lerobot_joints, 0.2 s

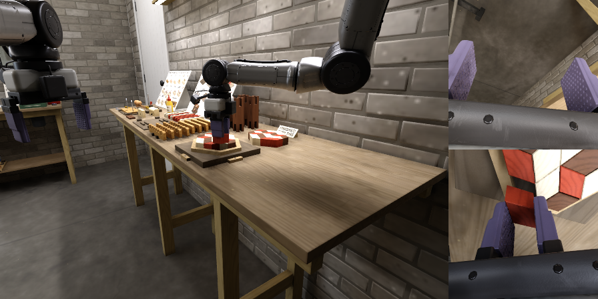R joints 7 22 -13 92 23 -94 6, 434 -304 89, 0 0 -100, 13 -99 0, 25. L joints 39 19 -54 85 41 -96 48, 517 106 178, 0 0 -100, 0 -100 0, 94. Torso joints 775. Base. Camera 0 294 274, 55 -78 -31, -82 -57 -3
{"right_j1.pos": 7.1, "right_j2.pos": 21.6, "right_j3.pos": -13.2, "right_j4.pos": 92.0, "right_j5.pos": 22.7, "right_j6.pos": -94.1, "right_j7.pos": 5.8, "right_grip.pos": 26, "left_j1.pos": 38.9, "left_j2.pos": 19.1, "left_j3.pos": -54.2, "left_j4.pos": 85.1, "left_j5.pos": 41.5, "left_j6.pos": -95.6, "left_j7.pos": 47.7, "left_grip.pos": 100, "t1.pos": 775.0, "forward.pos": 0.0, "left.pos": 0.0, "turn_left.pos": 0.0}

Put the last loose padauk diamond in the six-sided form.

{"right_j1.pos": 7.4, "right_j2.pos": 21.3, "right_j3.pos": -13.5, "right_j4.pos": 90.1, "right_j5.pos": 22.4, "right_j6.pos": -92.6, "right_j7.pos": 5.3, "right_grip.pos": 0, "left_j1.pos": 38.9, "left_j2.pos": 19.1, "left_j3.pos": -54.2, "left_j4.pos": 85.1, "left_j5.pos": 41.5, "left_j6.pos": -95.6, "left_j7.pos": 47.7, "left_grip.pos": 100, "t1.pos": 775.0, "forward.pos": 0.1, "left.pos": 0.0, "turn_left.pos": 0.0}
